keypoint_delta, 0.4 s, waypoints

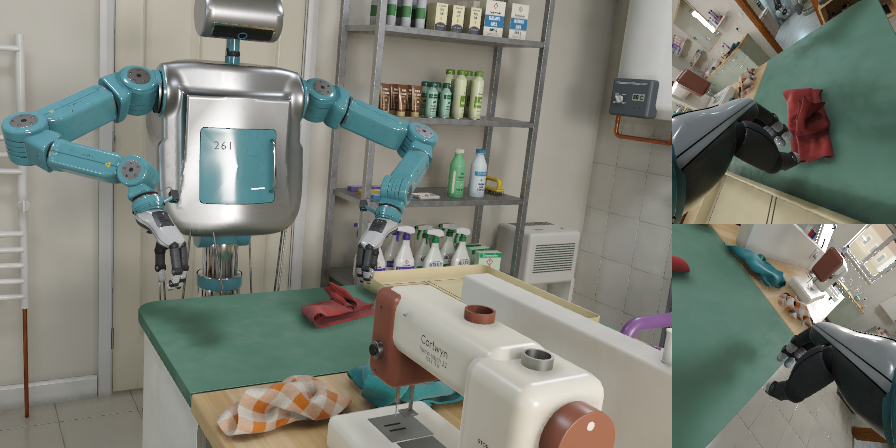R -302 435 1362, 0 100 0, 68 0 -73, 36, tips 15 22 124, 21 72 126, 4 72 126. L 112 476 1628, 0 100 0, 42 0 91, 20, tips 15 -29 125, 21 -64 126, 4 -65 126. Base. Camera 1417, 2 21 98, 100 -7 0

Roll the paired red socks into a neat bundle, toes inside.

R500500500503499497497499503t500500500i500501500m500500500 L486547495513501484490500514t500500500i500500500m500501500 B500500500
